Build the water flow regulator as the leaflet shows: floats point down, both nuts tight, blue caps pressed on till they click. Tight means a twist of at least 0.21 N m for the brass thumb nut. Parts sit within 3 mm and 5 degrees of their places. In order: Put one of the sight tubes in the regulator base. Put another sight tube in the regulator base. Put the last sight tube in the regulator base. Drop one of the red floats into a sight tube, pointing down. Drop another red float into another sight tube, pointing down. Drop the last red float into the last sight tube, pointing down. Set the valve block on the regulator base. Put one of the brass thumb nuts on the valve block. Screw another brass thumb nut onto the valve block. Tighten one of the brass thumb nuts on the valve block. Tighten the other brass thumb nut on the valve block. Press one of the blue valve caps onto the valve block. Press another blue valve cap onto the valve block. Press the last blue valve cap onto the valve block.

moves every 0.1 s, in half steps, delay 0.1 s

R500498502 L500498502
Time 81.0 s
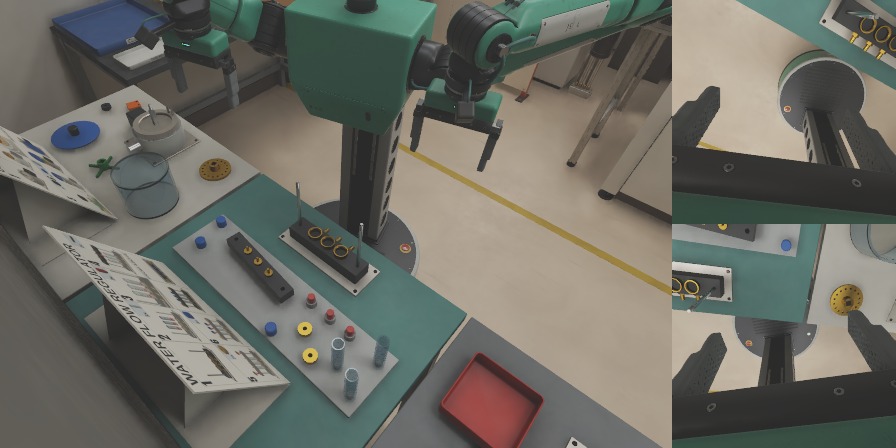C549 R439618435500600500409500542110e380577506 L551624398501600500409501542110e632567442

hold
L504496502500498502500
L510494497498494504500
L516492493498490504500
L521490487498488506500
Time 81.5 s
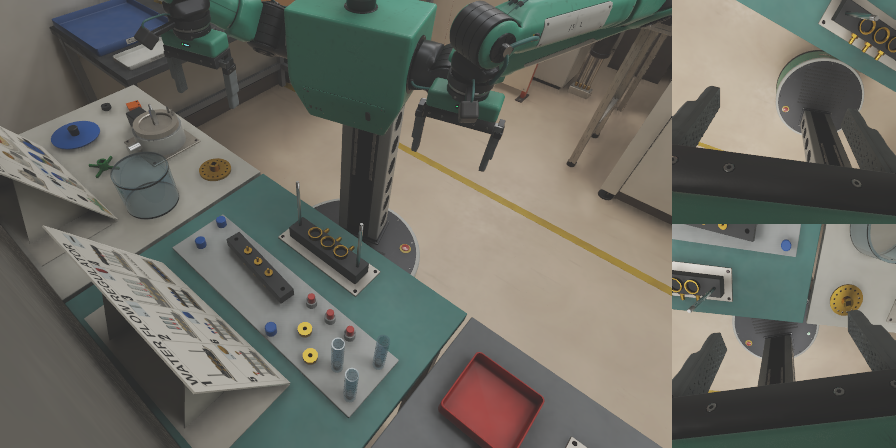C549 R439618434500600500409500542110e380577506 L552623397499600500409500540110e633568443

L529488482497484510500
L535486480497480512500
L541486478497478514500e535528518
L545486475497476516500e539534520
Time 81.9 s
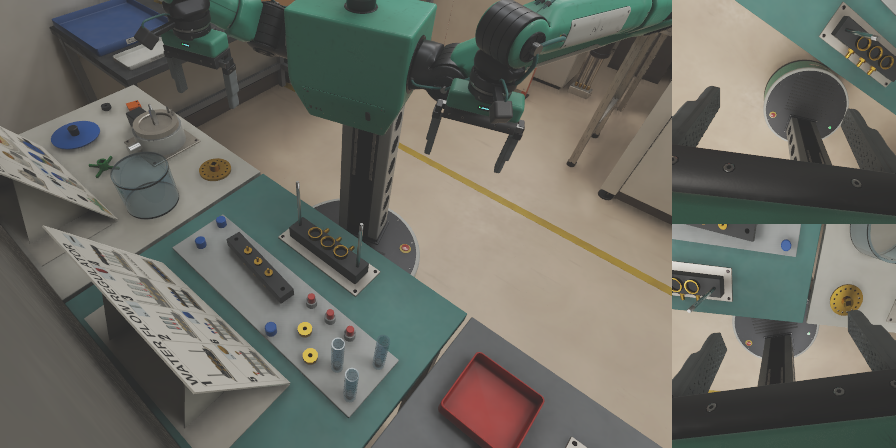C549 R439618434500600500409500542110e380577506 L557621393493600498405494530110e639573445

L551488475497472518500e543544517
L554492473499470520500e545554515
L556496469501470522500e545562513
L556500467501470524500e543570509
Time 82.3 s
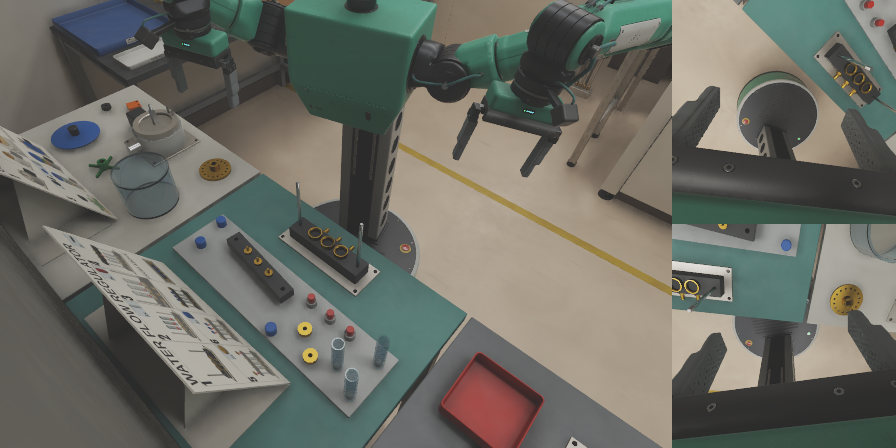C549 R439618434500600500409500542110e380577506 L568619387480598494402481511110e649582449

L554508467503468524500e540576506
L550514467506468526500e534580500
L542520465508470528500
R498500504 L534526462510472527500
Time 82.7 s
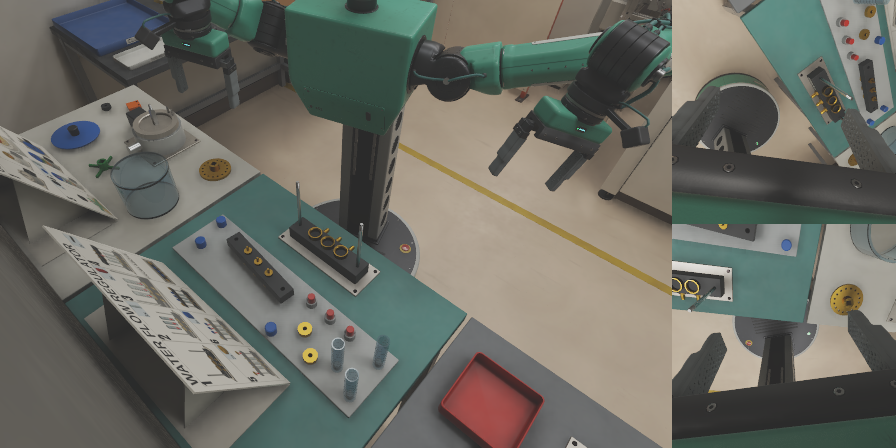C549 R439618434500600500409500542110e380577506 L579621380464593490408463488110e658599451

L524532459512474527500
L511538457514476527500e504596468
L499540458516478525500e495596458
L487542457517482523500e485588453
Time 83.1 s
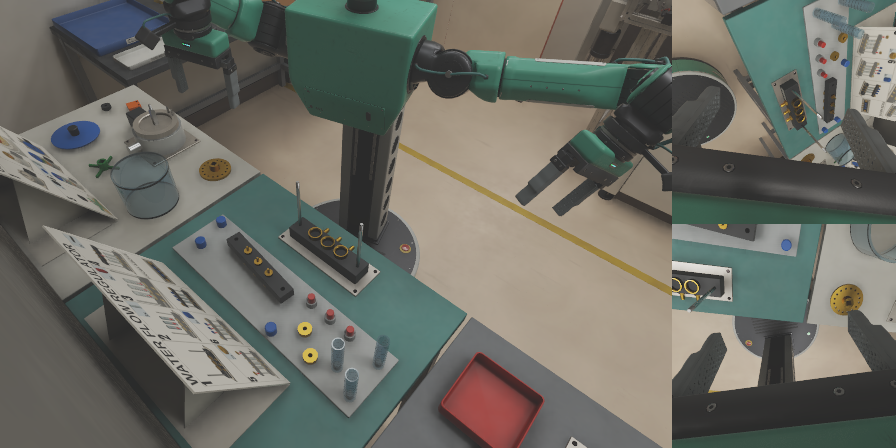C549 R439618435500600500409500542110e380577506 L584628370447584489422447468110e661619446

L473542458519484521500e475582445
L459540456519488517500e466578438
L447536457519490513500e456564433
L435530458519492509500e445556425
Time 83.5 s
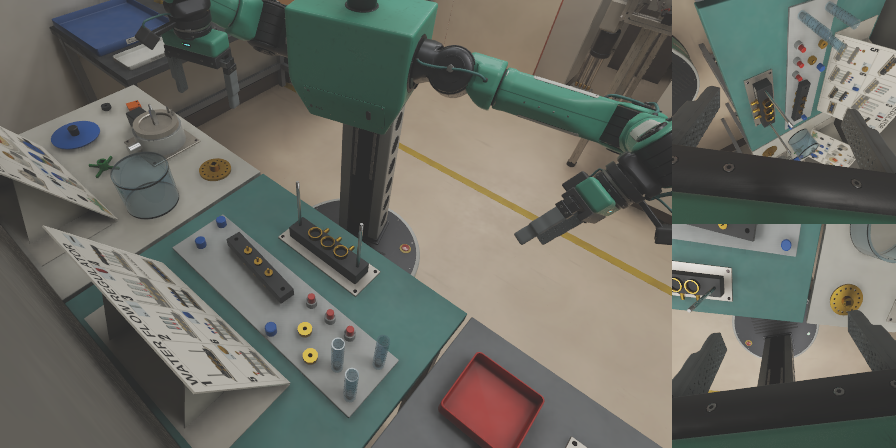C549 R439618434500600500409500542110e380577506 L579637361436577494435442451110e657636436

L425528458518496505500e439544426
L416526463516500501500e433526424
L406524468514506497500e427516424
L400522472510510493500e423500424
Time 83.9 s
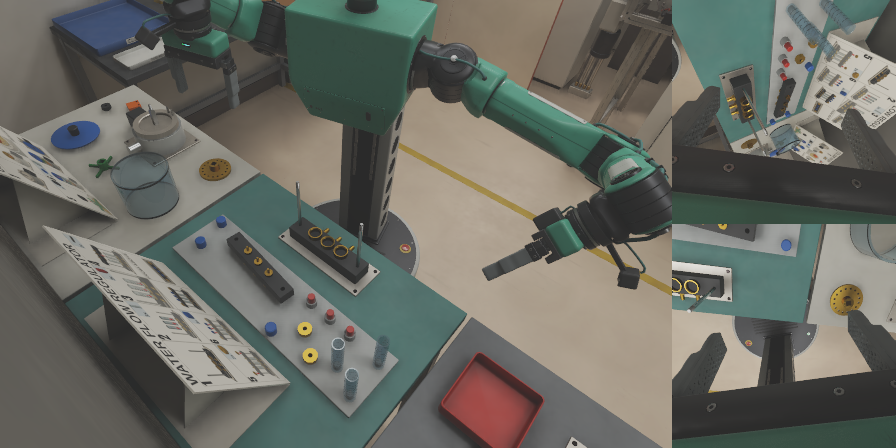C549 R439618434500600500409500542110e380577506 L563643351433574502439447442110e645645421

L394524474505514490500e417494427
L393524480503518486500e412484429
L393524484501522482500e408472433
L397520488497522480500e408458439
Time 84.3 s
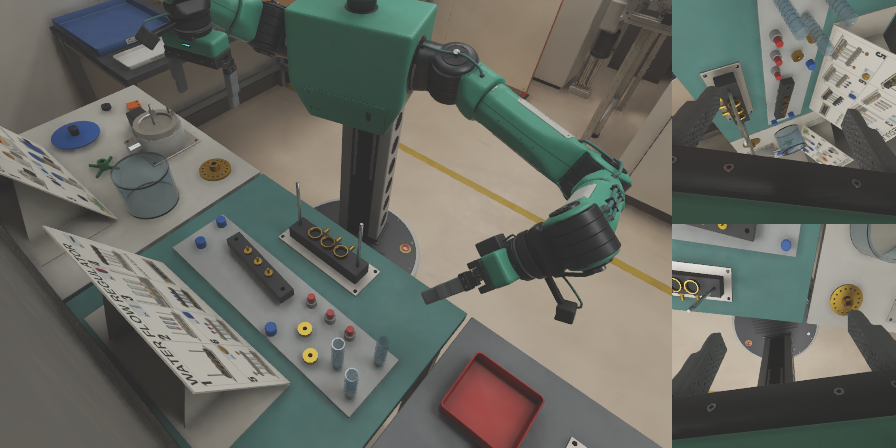C549 R439618434500600500409500542110e380577506 L542649345440579513429455446110e627644406

L405514492493522476500e411454449
L416506495491522477500e413444455
Re500504496 L426502494488520475500e416440465
L437494492488516475500e422438475
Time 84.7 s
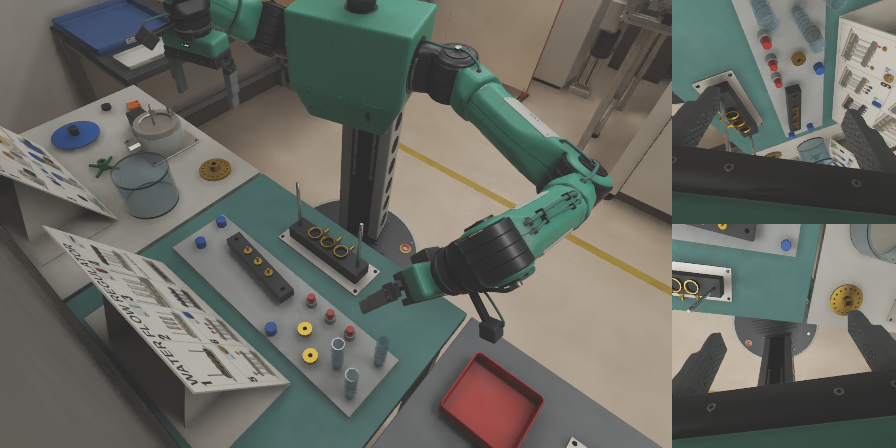C549 R439618434500600500409500542110e380577506 L522653343456588519415466460110e609634395

L447488491486514475500e425438480
L457484493486512475500e429440486
L465480492485510477500e433442490
L473476490485510479500e444446497
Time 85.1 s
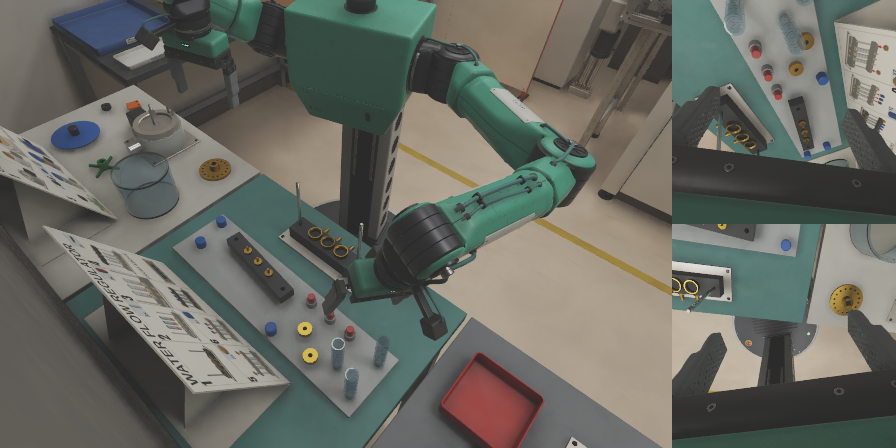C549 R439618435500600500409500542110e380577506 L510651340476596515406481472110e594621390

L481474489487508481500e446448499
L485474491487506481500e452452503
L490474493489504483500e456458505
L494478492489502487500e464468504
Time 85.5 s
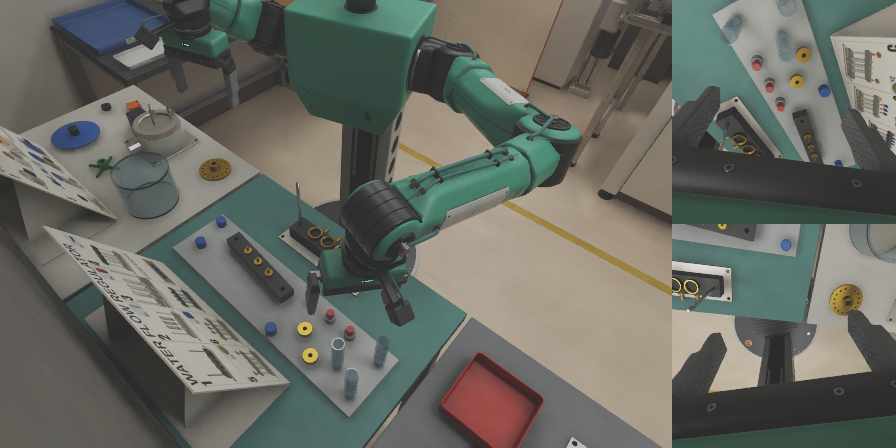C549 R439618435500600500409500542110e380577506 L506646338491599506402492479110e584609390

L496480494491502490500e472476504
L498484496494502492500e478482503
L500488498e482488501
L500494500498500498500
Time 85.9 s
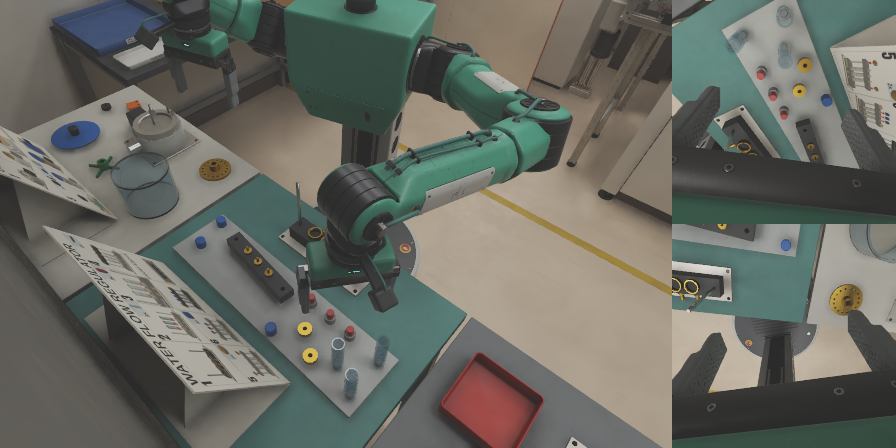C549 R439618435500600500409500542110e380577506 L504642336499600500402500481110e579603391

hold
L500498504
hold
hold
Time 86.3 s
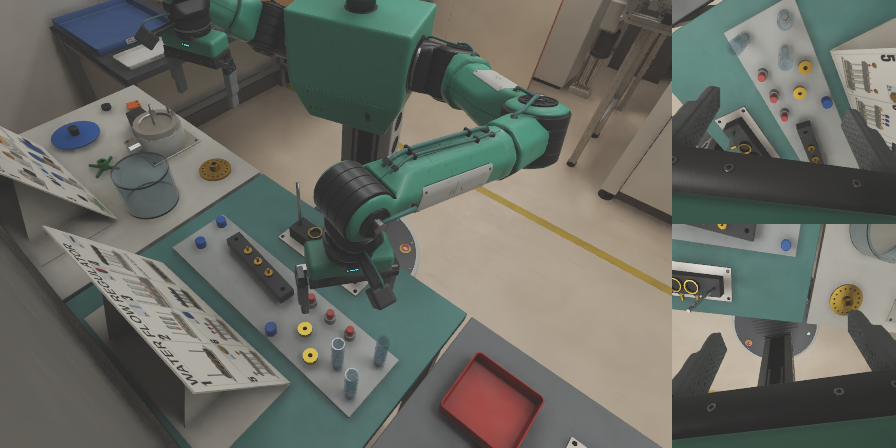C549 R439618435500600500409500542110e380577506 L504642336500600500402500481110e578602392

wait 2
L502498504
hold
L502496504
hold
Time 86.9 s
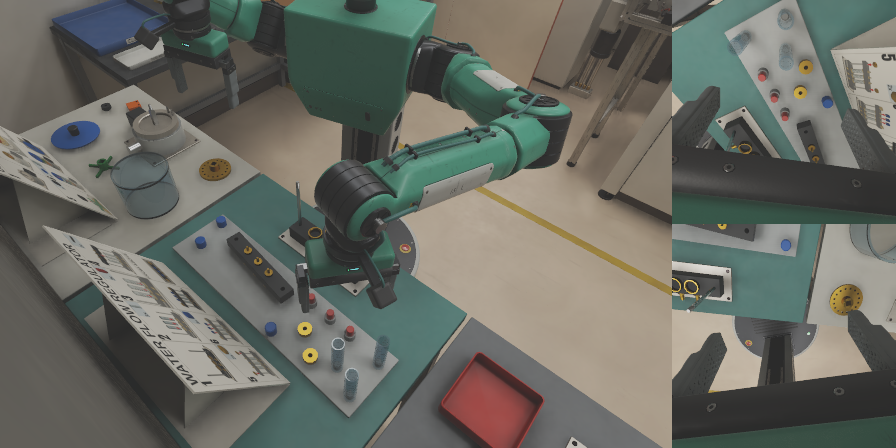C549 R439618435500600500409500542110e380577506 L504642336500600500402500481110e579602392

hold
L498498502500494500500
L498502502500484500460
L496530504500466498460
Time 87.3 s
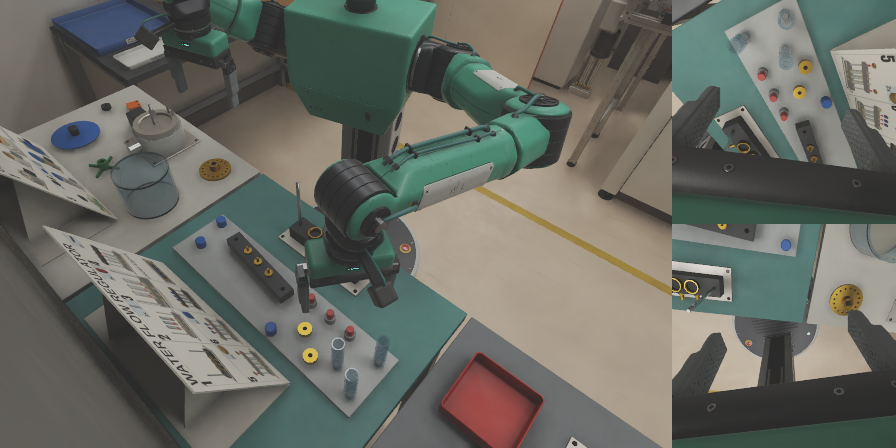C549 R439618435500600500409500542110e380577506 L504641336500600500402500478110e579602392

L494562504498452498460
L496586502498456498468
L498596502500468500500e501538490
L500600502500482500500e499540490
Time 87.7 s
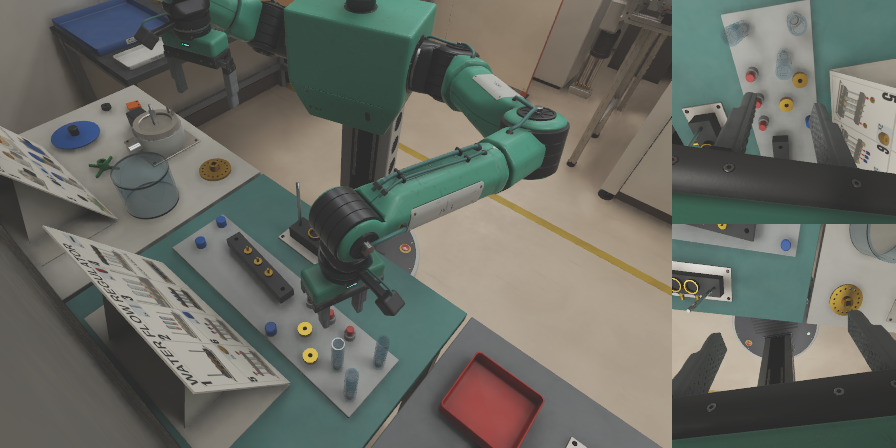C549 R439618435500600500409500542110e380577506 L503656336502600499413501451048e579607390

L500596502e502544492
L500576504500498502500e500538492
L500550504
L500524502
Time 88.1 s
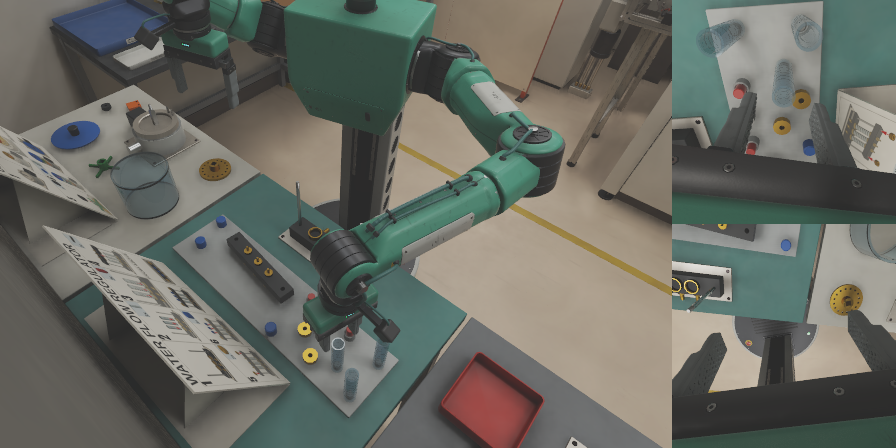C549 R439618435500600500409500542110e380577506 L503674336501600499416501446048e581615389

hold
hold
hold
L500506504
L500516504
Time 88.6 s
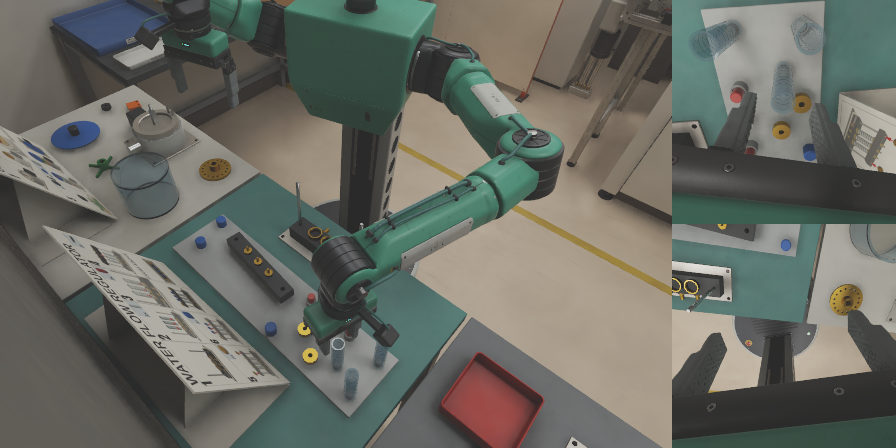C549 R439618435500600500409500542110e380577506 L503676336501600499416500446048e581616389

L500528504500500498500
L500536502
L500532502
L502522502
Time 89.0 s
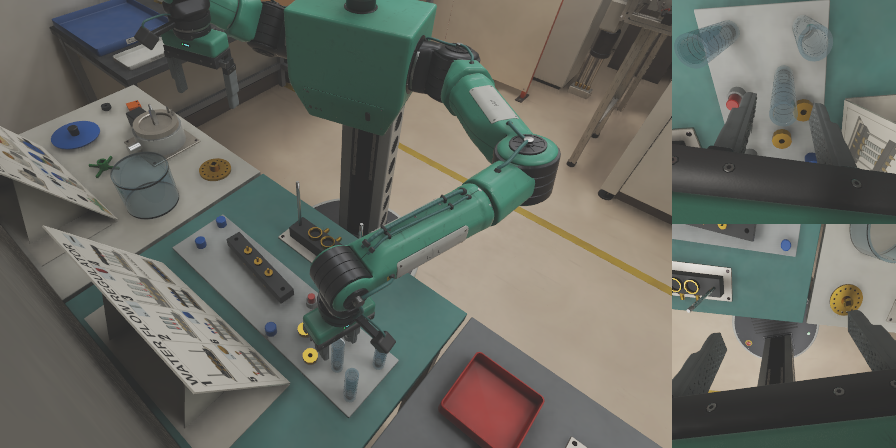C549 R439618435500600500409500542110e380577506 L503683337502600499416501446048e580619388

L500508502
hold
L500498502
L502498502500500500460
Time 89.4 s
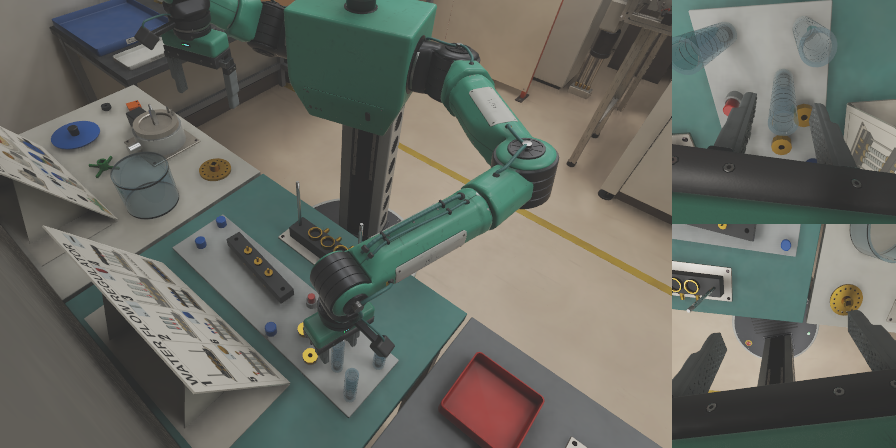C549 R439618435500600500409500542110e380577506 L503685336502600499416501446048e580621388

L502498502500500500460
L500498502500500500462
hold
hold
hold
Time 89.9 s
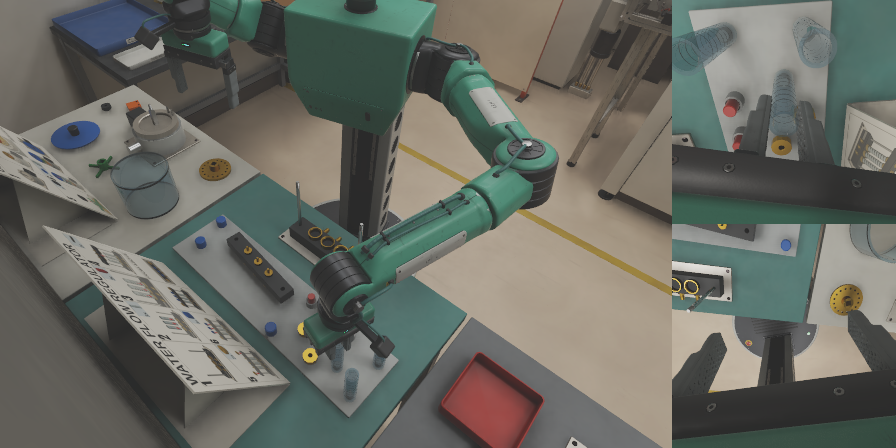C549 R439618435500600500409500542110e380577506 L503685336502600499416501446023e580621388

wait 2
L500480504
L500460506
L499440520498498500500e506470506
L499434542500494500500e512464507
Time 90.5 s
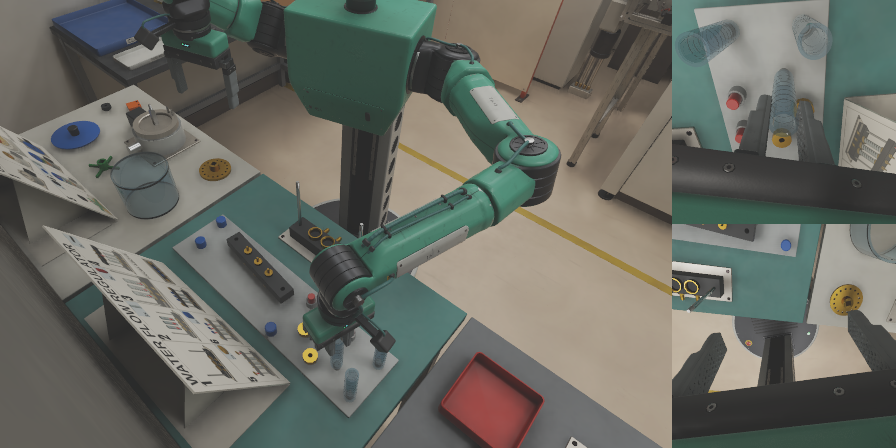C549 R439618434500600500409500542110e380577506 L503680337502600499416501446023e581619388

L494442568500490500500e521466509
L491460591500488500500e525474509
L490478603500486500500e527482508
L490488607502486500500e522488507
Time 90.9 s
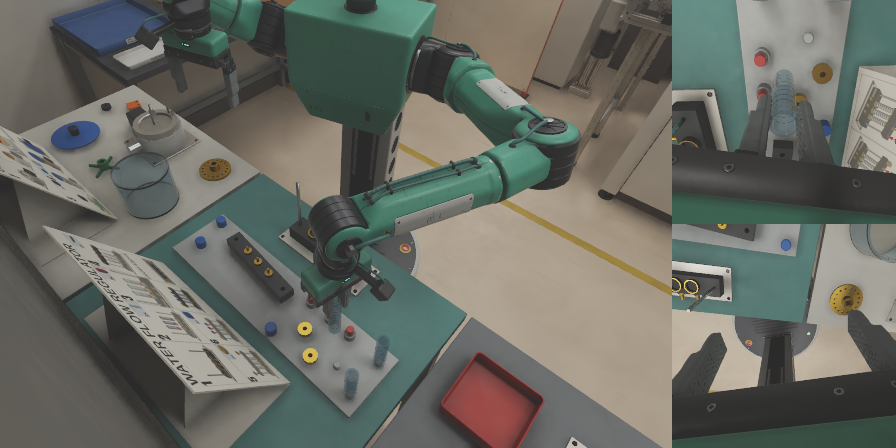C549 R439618435500600500409500542110e380577506 L501670352501600498420500440023e586612390

L490494607502486500500e516490505
L492498607502486500500e514490505
L497502608502486500500
L502504608502488500500
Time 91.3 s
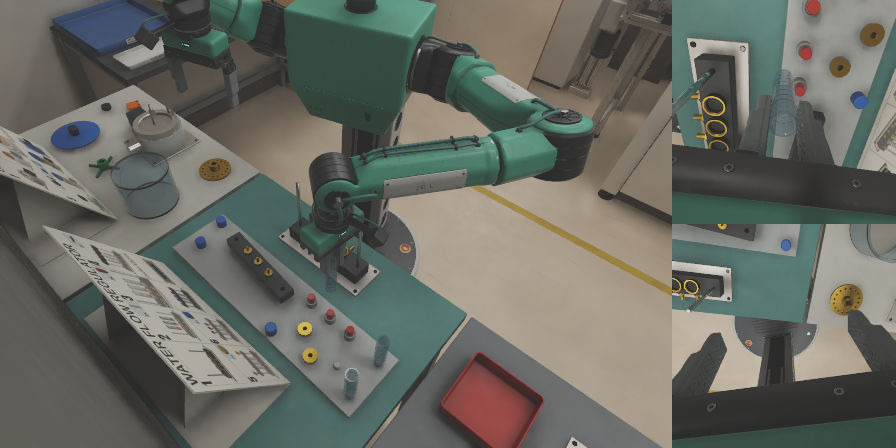C549 R439618435500600500409500542110e380577506 L500669374501600498427500432023e591609392

L512506605500488500500
L522510599500490500500
L525512577502494500500e520498505
L523510551
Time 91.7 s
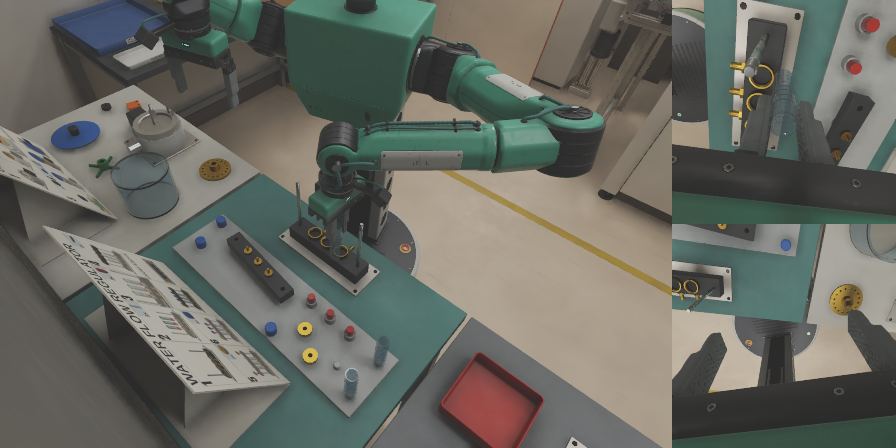C549 R439618435500600500409500542110e380577506 L503671395501600498432499427023e595608393

L514506525
hold
R500498502
hold
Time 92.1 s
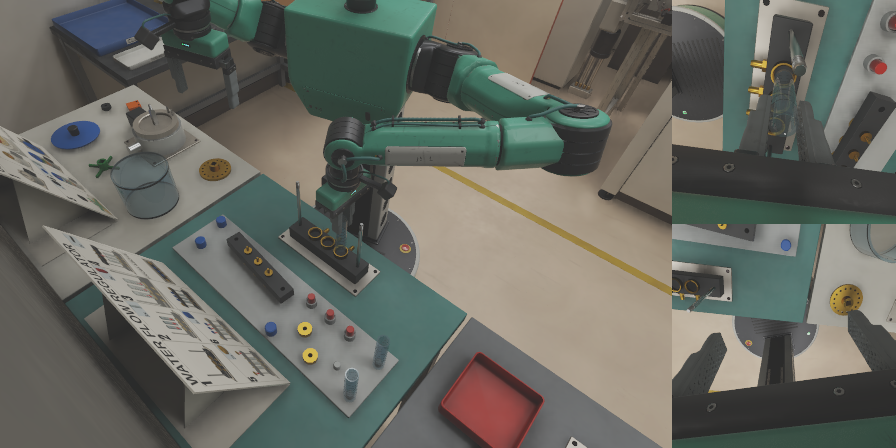C549 R439618435500600500409500542110e380577506 L505672399501600499432500426023e597607394

hold
L502504502
L502510502
L502514502
L500516502
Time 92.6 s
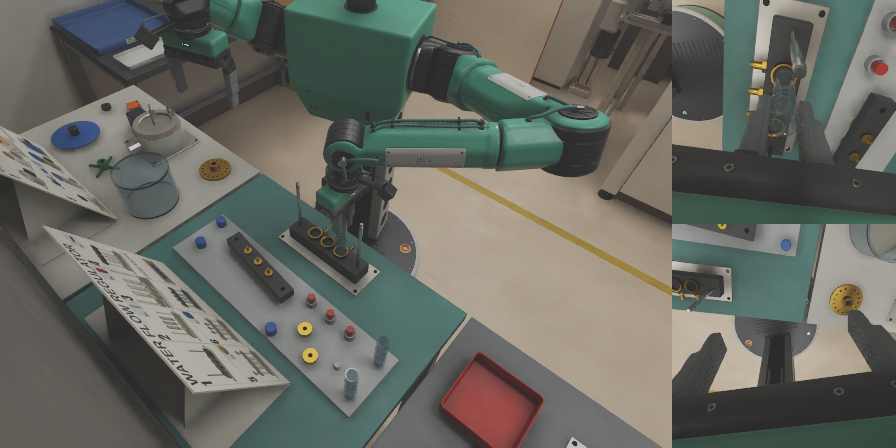C549 R439618435500600500409500542110e380577506 L505673399501600499432500426023e597608394

L500518502
L500516502
L500510502
hold
